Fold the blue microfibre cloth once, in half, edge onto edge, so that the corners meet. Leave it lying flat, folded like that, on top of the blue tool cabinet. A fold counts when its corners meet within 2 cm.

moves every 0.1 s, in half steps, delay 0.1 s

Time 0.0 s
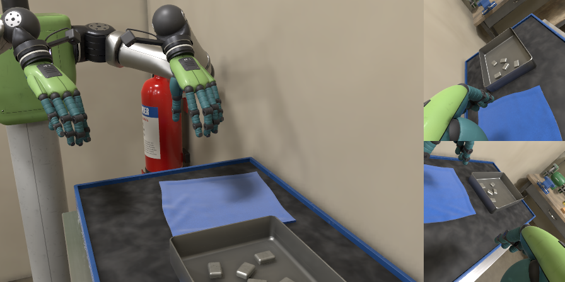C520 R423566446500600501575501434096t515488623i521606624m504606625r487607622l472604602e326547444 L482567457500600501449499586096t515512623i521394624m504394625r487393622l472396602e484558552

hold
Le494514492
Le482536481
Le471548472
Le466550468
Le464548465
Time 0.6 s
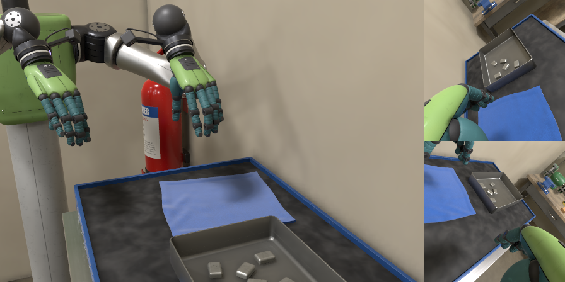C520 R423566446500600500575501434096t515488623i521606624m504606625r487607622l472604602e326547444 L482567457500600501449499586096t515512623i521394624m504394625r487393622l472396602e478568547

Le461544465
L500502500e457542463
L501502502e458536465
Le474520478
hold
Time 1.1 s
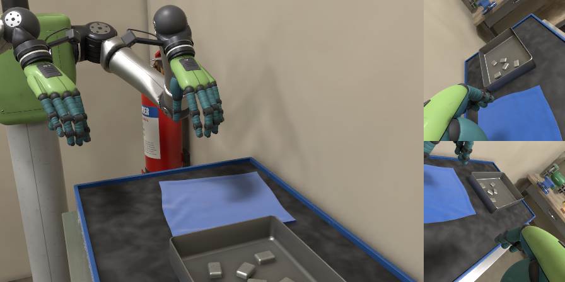C520 R423566446500600500575501434096t515488623i521606624m504606625r487607622l472604602e326547444 L482567457500600501449499586096t515512623i521394624m504394625r487393622l472396602e468577539

hold
R509506505t500501500i500499500m500499500r500499500l500499500 L507506505t500499500i500501500m500501500r500501500l500501500
R523512515t500506501i500494501m500493500r500493500l500495503 L516512513500502497500t500494501i500506501m500507500r500507500l500505503
R544524528499498498500t500511501i500489501m500488500r500488500l500492504 L533522527499504496500t500489501i500511501m500512500r500512500l500508504
R560532538497498497500t500515501i500486501m500488500r500488500 L545530536499506496500t500485501i500514501m500512500r500512500
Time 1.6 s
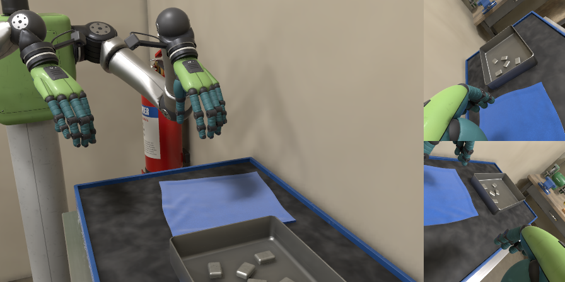C520 R428568449500600500576500435091t515494624i521599625m504600625r487600622l472600605e331548445 L486570460502600501450500587091t515506624i521401625m504400625r488400622l472400605e470580543

R568536545497498497500t500513500i500488500m500488500r500488500l501493503 L551536543499508496500t500487500i500512500m500512500r500512500l501507503
R568536545497498497500t500512500i500489500m500488500r500488500l501494503 L551534543499508496500t500488500i500511500m500512500r500512500l501506503
R568534545497498497500t500513500i500489500m500488500r500488500l500490503 L551532543499508496500t500487500i500511500m500512500r500512500l500510503
R568534545497498497500t500512500i500488500m500488500r500488500l500486502e560508528 L550532542499508493500t500488500i500512500m500512500r500512500l500514502
R569536546497498497500t500505500i500495500m500495500r500495500e560506531 L551534543499508493500t500495500i500505500m500505500r500505500
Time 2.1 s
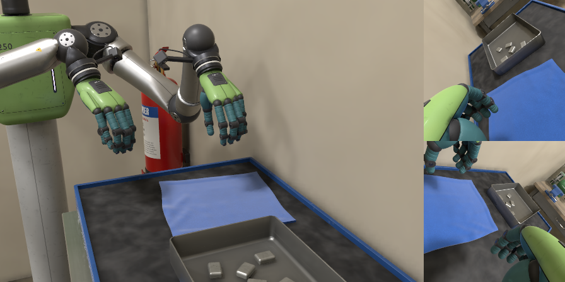C520 R449579463502600498577497436049t515516624i521578626m504580625r488579622l473582611e348552452 L502580473508600500458504591048t515484624i521422626m504421625r488420622l473418611e474585558

R567536543497498497500t500503500i500495500m500495500r500495500l500494499 L550534542499506493500t500497500i500505500m500505500r500505500l500506499
R568540545497498497500t500498500i500499500m500499500l500500499 L550538542499506493500t500502500i500501500m500501500r500503500l500500499
R567540543497498497500t500508499i500494499m500497499l500498500e552488535 L549538540501506492500t500492499i500506499m500503499l500502500
R557540538497498497500t500501500i500499500m500498500l500499500e544466528 L542538535501506492500t500499500i500501500m500502500l500501500
R547536529497498497500t500506500i500496500m500498500l500498500e536476525 L534536529499506493500t500494500i500504500m500502500l500502500
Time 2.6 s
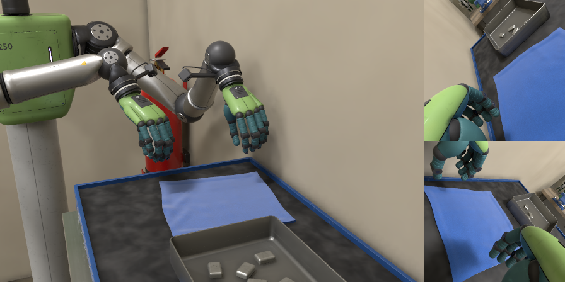C520 R465589473504600496578494437040t515520624i521574625m504576625r488576622l473578609e363551462 L514589483514599499463506593040t515480624i521426625m504424625r488424622l473422609e476589572

R531528519t500498500i500502500e524498519 L521528519t500502500i500498500
R517520512t500499500i500501500 L512518511500502497500t500501500i500499500
R507510505 L505508503
hold
L500500500
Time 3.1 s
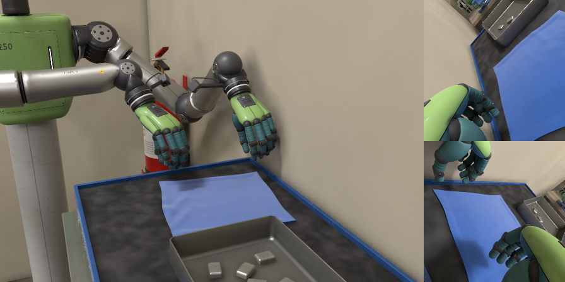C520 R470594475505600496578493438042t515519624i521575625m504575625r488576622l473578609e367551465 L517594486516599498466507594041t515481624i521425625m504425625r488424622l473422609e476591576

hold
R500502500 L500502500
R500514500 L500514497
R500530497 L501530494
R500546497500500497500 L502546493
R500554497 L501556494
R500546497 L500546497
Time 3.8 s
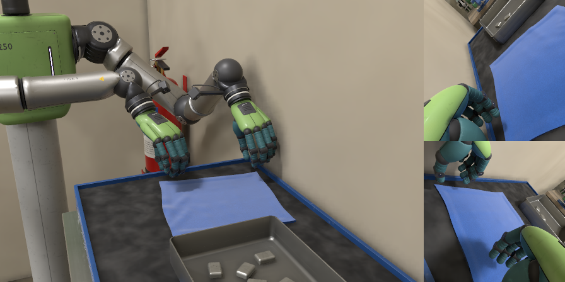C520 R470603475506600496578493437042t515519624i521575625m504575625r488576622l473578609e366556465 L517603484516599498466507594042t515481624i521425625m504425625r488424622l473422609e474594577

R500532500 L502532499
R500518500 L502516499
L500508500
R499514498 L502508499501500502500
Rt501499501
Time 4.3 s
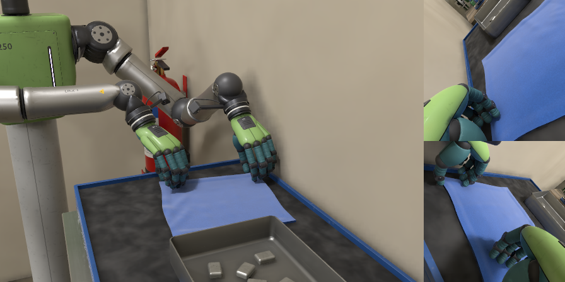C520 R470605475506600496578493438042t514519624i521575625m504575625r488576622l473578609e366558466 L518607484516599498466507594041t515481624i521425625m504425625r488424622l473422609e473595578

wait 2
Rt501498501
R499510498
R500508497t501500500i500499500r500495500l500496500 L502506499t500499500r500505500l500504500
R505508496t501508499i500495500m500498500r500493500l500494500 L502506496t501492499i500504499m500502499r500506500l500506500
R505506496t501516497i500491499m500495499 L503506495t501484497i500508499m500504499
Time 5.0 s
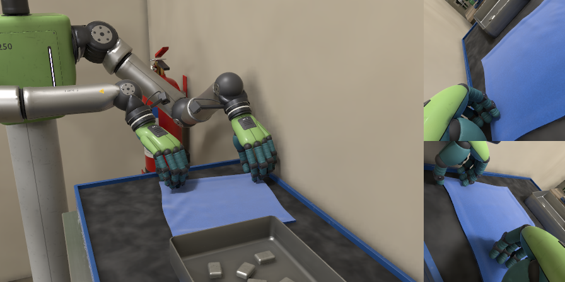C520 R470605475506600496578493438041t515518624i521574625m504575625r488572622l473574609e366558466 L518607484516599499466506594041t515482624i521426625m504425625r488428622l472426609e473595577

R506506495t502522495i500490498m500494499 L504506492t502479496i500510498m500505499
R506504495t501518496i500491498m500494499r500497500l500497500 L504504492t502483496i500509498m500505499r500502500l500502500
R505502496t501511497i500493498m500494499r500496500l500495500 L502502493t501489498i500508499m500505500r500504500l500504500
R505502496t500506499i500494499m500495500r500495500l500495500 L502504496t500497500m500504500r500505500l500505500
R506502495t500504499i500495499m500495499r500495500l500495500 L502504493t499505502i500500501r500505500l500505500
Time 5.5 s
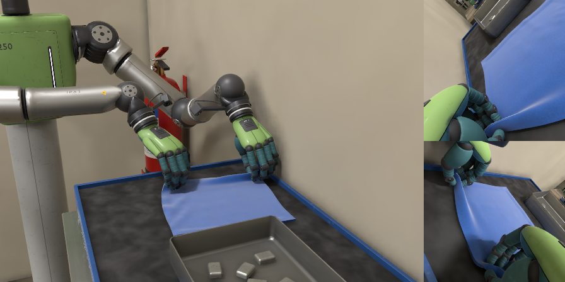C520 R471606473506600496578492437007t517542620i521562623m504566624r488566622l473568609e367558467 L518607482516599499466507594009t517460620i521438623m504433624r488433622l472431609e473595576

R506504495t500504500i500495500m500496500r500496500l500496500 L502504493t499505502i500500501m500503500r500505500l500505500
R506504495t500505499m500497500r500496500l500496500 L503506495t499501501i500501501
R505504496i499495499m500497500r500497500l500497500 L503506495t500496499i500501500m500503500
Rt500507498i499494499m500497500r500497500l500497500 Lt500492498i500502500m500503500r500502500l500502500
Rm500497500r500497500l500497500 Lt501491498i500503500m500504500r500503500l500502500
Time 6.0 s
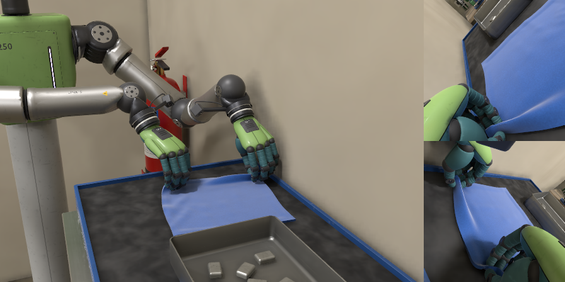C520 R473606472507600496578492438003t516542621i521559624m504560623r488560622l473562609e367558467 L519607481516599498466507594007t516462621i521442623m504437624r488438622l472437609e473595575

Rt500508497 L502504499t501490497i500503500
R502506499t501509497i500493498m500497500r500498500l500498500 Lt501490496i500504499m500504499r500503500l500502500
Rr500498500l500498500 L502506499t500489496i500505499m500504499l500503500
Ri500493498 Lr500502500
Rt500510496m500497499r500498500l500498500 Li500506499
Ri500492497 Lt500488496m500502500r500502500l500501500
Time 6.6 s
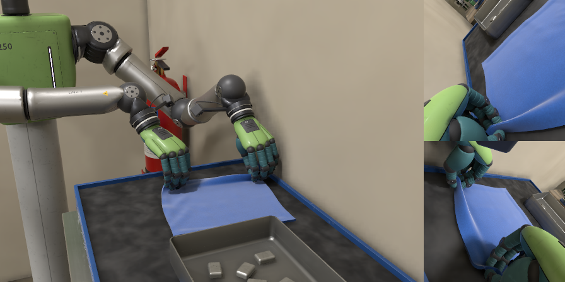C520 R473606472507600496578492438002t517542621i521559624m504559624r488556622l472558609e368558467 L519607481516599498466507594003t516461622i521443624m504442624r488443622l472441609e473594574

Li499506499l500501500
Lt501487495i499507498m500503499r500502500l500502500
Lm500503499
Lt501486495i500508498
R500500497 L502502499r500501500
R501492494 L502496496
R501478486500502500500 L504482492498500501500t501485494m500503499r500501500l500502500
R503462479500504497500 L504466486497500503500t500488496r500501500
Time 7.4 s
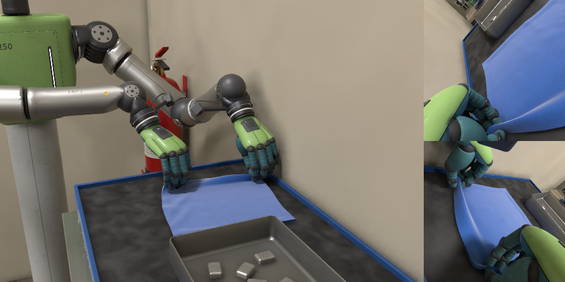C520 R473605471506600496578492437001t517542621i521559624m504558624r488556622l472557609e367557467 L519606480515599499466507594003t516460623i521442625m504443624r488445622l472443609e473594573

R508450465502506493500 L505452475497502503500t500494498i500505498m500501500r500501500
R510446450504508492500e495462488 L508446462495502504500t500496499i500504499r500501500
R512456436504510492500e494456487 L512452451494502505500
R513466427503512487500e495470491 L514462444494502508500m500501500
R514482423503512487500 L515478436494502508500
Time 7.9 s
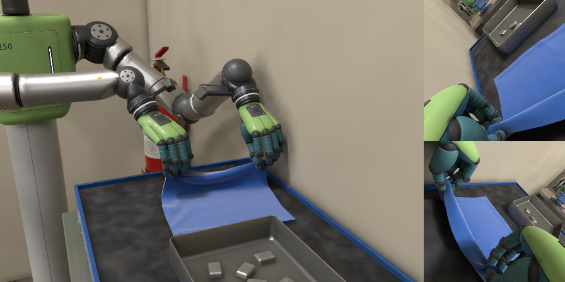C520 R476592459513599497572489432001t516542621i521559624m504558624r488556622l472557609e366549464 L522594470511599494467510594003t516461623i521442625m504443624r488447622l472445609e475586561

R515496420503512487500 L515492433492502506500
R513506435501510489500 L514504444492502506500t500494498i499505499r500501500
R509512451500508490500t501510496 L510510458494502505500t500491497i499506498m500502499
R506512466 L507510471494502502500t500489496i499507497
R503508479500502497500 L504508483t500491497i500506498l501501500
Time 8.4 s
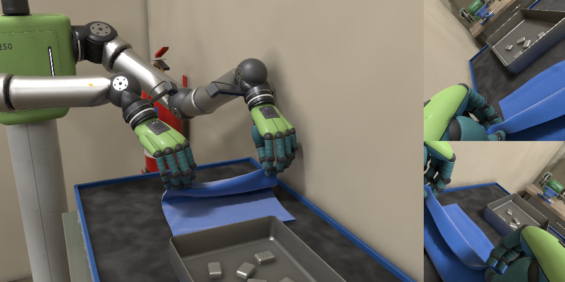C520 R479592441523597497564483425001t516543621i521559624m504558624r488556622l472557609e367551465 L525594455504599488468513594003t516461623i520443625m504444624r488447622l472445609e474580549

R502502490500502497500 L502504493t500495498i500505498m500501500
L500502497i500505499
hold
hold
hold
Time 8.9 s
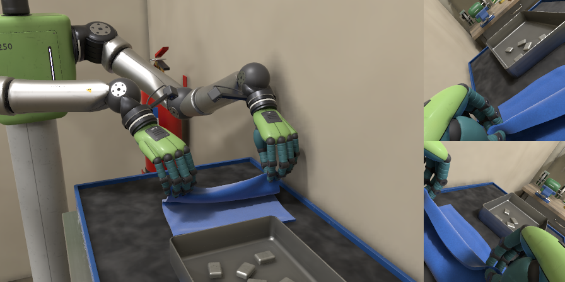C520 R480593439524597497563482424001t516543621i521559624m504558624r488556622l472557609e367552465 L525594454505599487468514594003t516462623i521443625m504444624r488448622l473446609e473579548

hold
R502502493 L501502494
R503502485 L502504490
R503510482 L503512487
R504520483 L502520490
R505530488 L502526493
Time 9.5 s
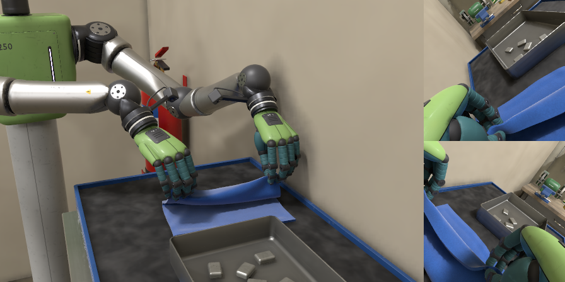C520 R481595436524597497563482424001t516543621i521559624m504558624r488556622l472557609e368553467 L525597451505599487468514594003t516462623i521443625m504444624r488448622l473446609e473579547

R504530492 L503526495
R501524494 L502522496
R500516497 L499514496498500501500
R500510497496500498500t500505499i499495499m500499500r500502500l500502500 L500508497494500499500t500497499i500502499m500499500r500497500l499497500
R499504496493500495500t499495501i499500500m500502501r500505500l500506500 L500504497489500496500t499502501i500499500m500497501r500494500l500494500
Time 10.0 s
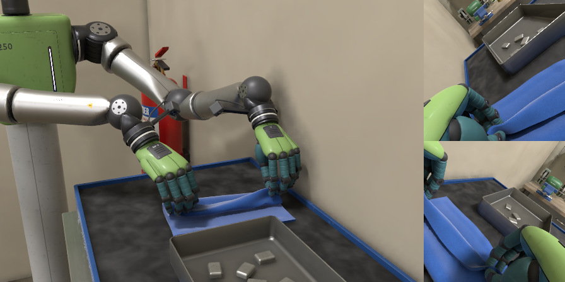C520 R481601434524597497563482424001t516543621i521559624m504558624r488556622l472558609e369556468 L526602450504599486468515594003t516462623i521443625m504444624r488448622l473446609e471581546

R501502494491500492500t499485503i500507501m500508501r500509500l500507500e488500489 L502502496486500496500t499511501i500491500m500490501r500489500l500491500
R501502494490500490500t499488503i500504501m500504501r500506500l500506500 L501500494485500494500t499506501i500497500m500496500r500493500
R501500494491500492500t499486502i501509501m500508501r500509500l500508500 L502502496485500494500t499510501i500492500m500493500r500491500l500490500
R501502494492500494500r500507500l500508500 L502502493485500494500t500507500i500493500m500494500r500492500l500491500
R501500492492500494500t500495500i500505500m500505500 L504500489488500495500r500493500l500492500
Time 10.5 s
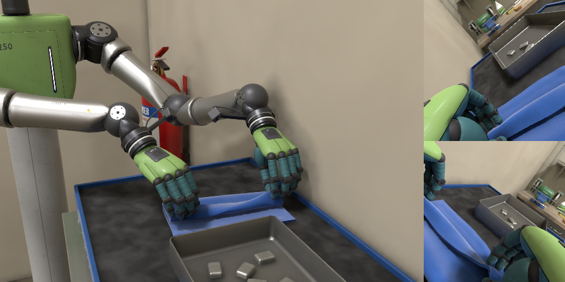C520 R481601432531594489561471426024t515528625i521566626m504566625r488566622l472568609e366557466 L526602449509596473469528591020t515471625i521436625m504435625r488436622l473434609e470586550

R502498490492500494500 L503498485490500498500i500497500
R503498485492500494500 L503498479490500498500
R503498482491500492500 L505498475489500496500
R503498482491500492500 L506498472488498495500
R503498485491500492500 L507496471488500495500
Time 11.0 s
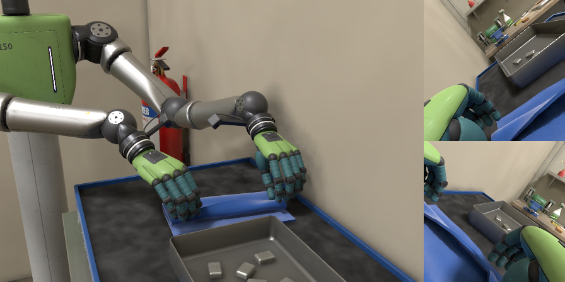C520 R482600427537591480559460429030t515525624i521569626m504569625r488570622l472572609e365558465 L528601442513592462470540587030t515475624i521431625m504431625r488430622l472428609e468586547

R503498485490500490500 L506498472487500497500
R504498483490500490500 L507498474487500497500
R504498486492498494500 L505498478489500496500
R502498490495498494500 L503498482492500496500
R499498493496500495500 L502498490
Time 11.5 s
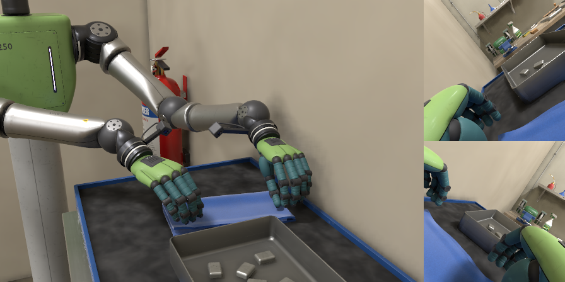C520 R483600423544586474556451433030t515525624i521569626m504569625r488570622l472572609e364560465 L529601435515587453472549582030t515475624i521431625m504431625r488430622l472428609e466585543

hold
hold
hold
R500488500501500502500t500498500i500502500m500502500r500502500l500502500 L500488500500498497500t500503500i500497500m500498500r500497500l500498500
R501470504t500495500i500505500m500505500r500505500l500505500 L497474503t500505500i500495500m500495500r500495500l500495500
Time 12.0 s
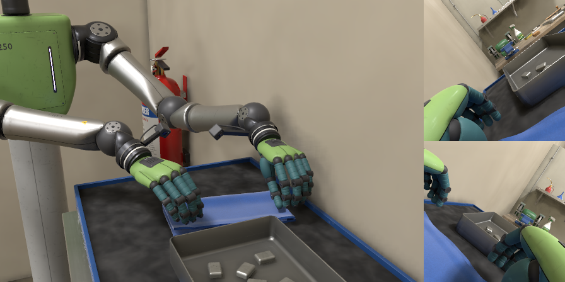C520 R483599423544586473556450433031t515524624i521570626m504570625r488570622l472572609e364560465 L530600434517587453472550582030t515476624i521431625m504430625r488430622l472428609e467585543

R497446515505502503500e496462485 L489448515506500501500t500505500
R493430529508502506500 L483430527511500504500
R490426545512500511500 L476424540514500504500
R489432556516500513500 L470434548518500506500
R488438561516500513500 L468442555519500508500
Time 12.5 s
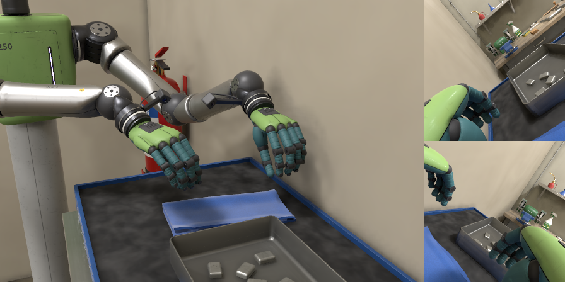C520 R481580435537591482559462428040t515520624i521574626m504574625r488575622l472577609e363549461 L523581445514592464470539587040t515481624i521426625m504426625r488425622l472423609e471583547

R487450563516500513500e504458499 L468450555519502508500
R490464547513500513500 L473466543516502507500
R494478531509500508500e505472503 L483478527512500505500
R497492515e501482502 L492492512
R498498504501500502500
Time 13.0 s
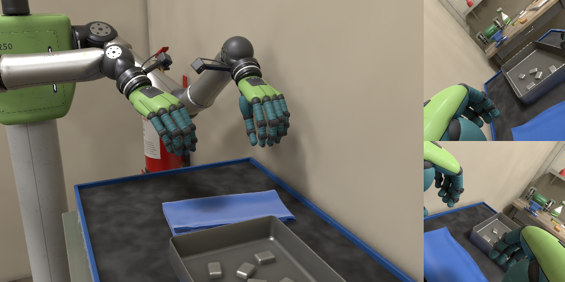C520 R479573445530595490561473426040t515520624i521574626m504574625r488575622l472577609e363541461 L518574453510596474469528591040t515481624i521426625m504426625r488425622l472423609e474580550

hold
hold
hold
hold
hold
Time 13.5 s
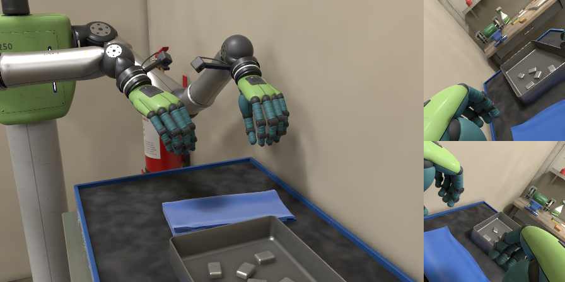C520 R478573445530595490561473426040t515520624i521574626m504574625r488575622l472577609e363540461 L518574453510596474469528591040t515481624i521426625m504426625r488425622l472423609e474580550

hold
hold
hold
hold
hold
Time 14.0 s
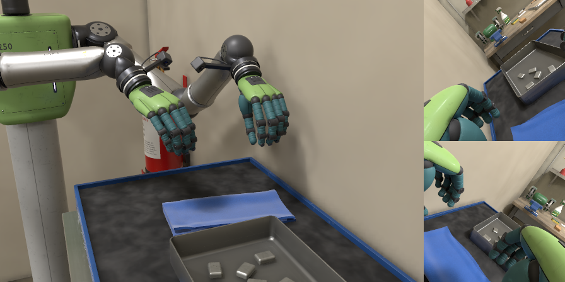C520 R478573445530595490561473426040t515520624i521574626m504574625r488575622l472577609e363540461 L518574453510596474469528591040t515481624i521426625m504426625r488425622l472423609e474580550

done
